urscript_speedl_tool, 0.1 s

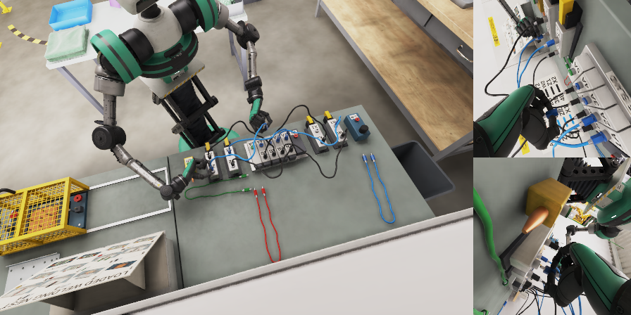R -189 896 415, 96 22 16, -16 1 99, 1, tips 18 35 106, 20 57 108, 7 45 63, -10 43 56, -22 41 51. L 62 845 564, 68 34 -65, 69 1 73, 2, tips 18 -34 106, 18 -58 109, 6 -45 63, -11 -43 56, -22 -42 51. Base. Camera 992, -8 89 45, 100 9 0

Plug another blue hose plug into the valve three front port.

speedl(in_tool([0.013, 0.000, 0.004, 0.00, 0.00, 0.00]), a=5) # right
rq_move(255) # right
set_thumb([0.000, 0.000, 0.000]) # right
set_index([0.000, 0.000, 0.000]) # right
set_middle([0.000, 0.000, 0.000]) # right
set_ring([0.000, 0.000, 0.000]) # right
set_little([0.000, 0.000, 0.000]) # right
speedl(in_tool([0.000, 0.000, 0.000, 0.00, 0.00, 0.00]), a=5) # left
rq_move(255) # left
set_thumb([0.000, 0.000, 0.000]) # left
set_index([0.000, 0.000, 0.000]) # left
set_middle([0.000, 0.000, 0.000]) # left
set_ring([0.000, 0.000, 0.000]) # left
set_little([0.000, 0.000, 0.000]) # left
set_base([0.000, 0.000, 0.00])
